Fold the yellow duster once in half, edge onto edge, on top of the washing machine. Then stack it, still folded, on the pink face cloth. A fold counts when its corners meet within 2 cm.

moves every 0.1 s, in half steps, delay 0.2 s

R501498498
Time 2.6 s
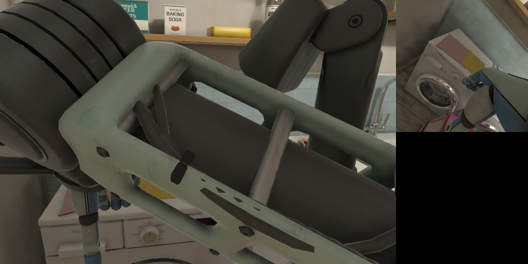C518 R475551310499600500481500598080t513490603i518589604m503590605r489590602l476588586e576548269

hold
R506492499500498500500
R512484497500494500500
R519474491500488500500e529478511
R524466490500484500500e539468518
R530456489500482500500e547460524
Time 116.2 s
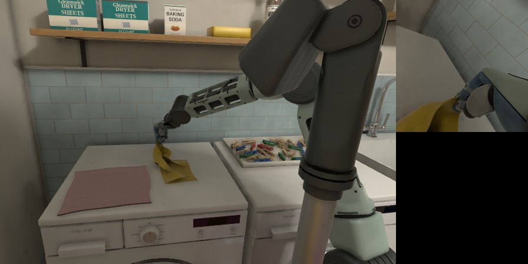C518 R460594492485598516434478572000t512533604i518539604m503541606r490538602l477540592e571521415

R474536526503498502500
R478528521
R481524516
R486516512
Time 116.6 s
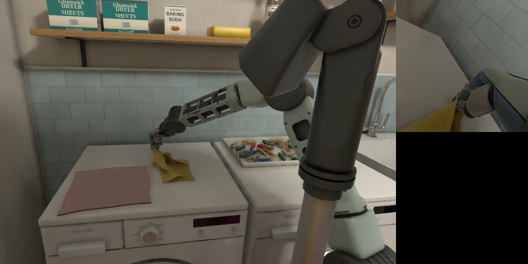C518 R454603498484597518433476570000t512533604i518539604m503541606r490538602l477540592e564526420

R491512509
R498504503500500500500
hold
hold
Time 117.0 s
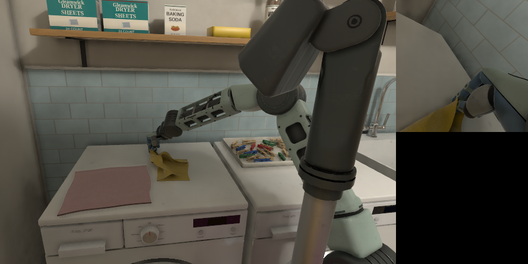C518 R452606500484597518433476570000t512533604i518539604m503541606r490538602l477540592e561529422

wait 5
R499496502t507539474i497480488m502488492r499502501l500502500
R496498505t504520489i499497497m501502497r499508501l498510501
R495500506t502492499i500517501m500515500r499522501l498520501
R494500505t501482500i500521501m501517499r499522501l500522500
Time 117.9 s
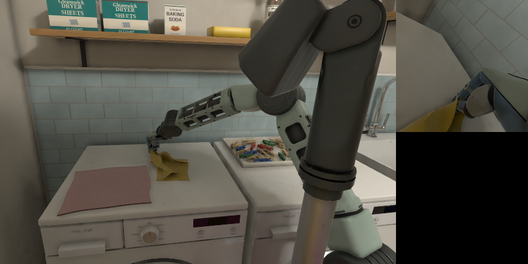C518 R451606501484597518433476570000t511533604i517542605m503545606r489542603l475546593e561530423

R495498504t502478501i500522500m501517499r500515499l502515499
R495498504t500485501i500513500m500511499r501508499
R494498505t500495500i500505500m500505500r501504499l501503499
R494498505
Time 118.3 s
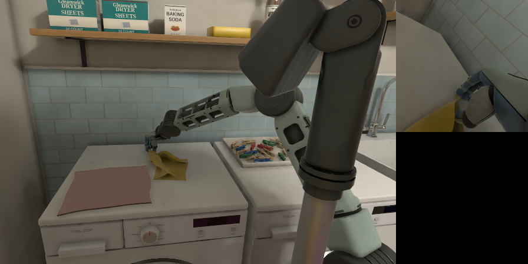C518 R450607503484597518433476570035t513515604i517564605m504563605r489561602l476564592e560531424

R495500504i500499500
R495498504l500501500
R499488502
R503472500t500499501i500502500m500502500r500502500l500502500
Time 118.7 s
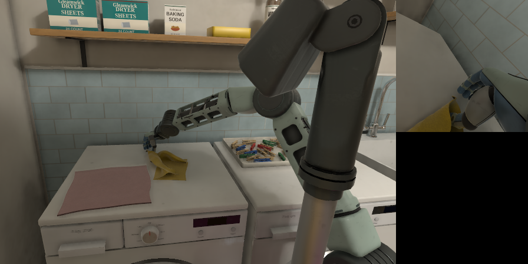C518 R449607504484597518433476570037t512515604i517564605m503564605r489564602l477565592e559532426

R507456493498506499500l500502500
R512446487496512499500t500496500i500504500m500504500r500505500l500504500
R522440476494516498500t500496500i500504500m500504500l500504500
R535436466494520498500
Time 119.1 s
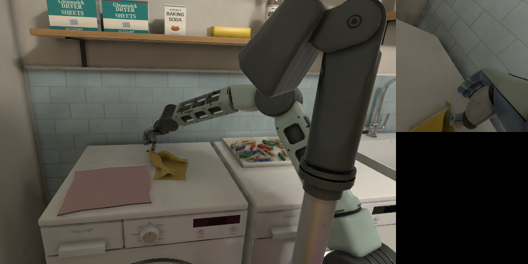C518 R450599503485597517436478574040t512513605i518566605m503566605r489566602l477568592e561530424

R548440451492524497500t500494500i500506500m500506500r500506500l500506500
R561450440492526494500t500496500i500503500m500503500r500503500l500503500
R568462433492526494500t500492500i500508500m500508500r500508500l501505499e536452433
R573472427491526496500t500496500i500503500m500504500r500503500e540454430
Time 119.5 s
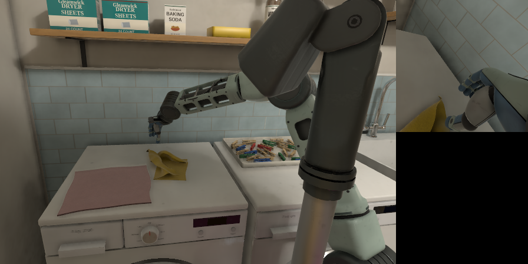C518 R460587493490599513449483585052t512507605i518572605m503572605r489572602l476575592e567520411

R573486427491526496500t500491500i500509500m500509500r500509500l500507497e538460431
R573494422492528494500t500495500i500504500m500504500r500504500l500504498
R574502425492528494500t500491500i500509500m500509500r500509500l499508496
R570508427491526496500t501495500i500505500m500505500r500505500l500505498
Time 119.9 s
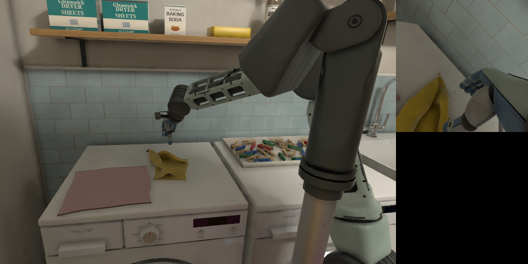C518 R476584477495600508468490594068t512499605i518580606m503580605r489580602l477580590e575511395

R565512434491524496500t501492499i500508499m500509500r500509500l500507497
R555514441492520494500
R542516452495512496500
R535516461
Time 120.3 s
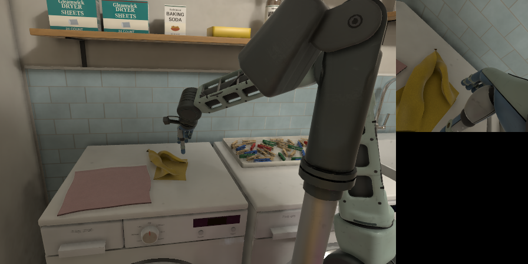C518 R491586462499600503485497599080t513491604i518587605m503588605r489589602l477587586e582506382

R527512470
R518508478
R509504487
hold
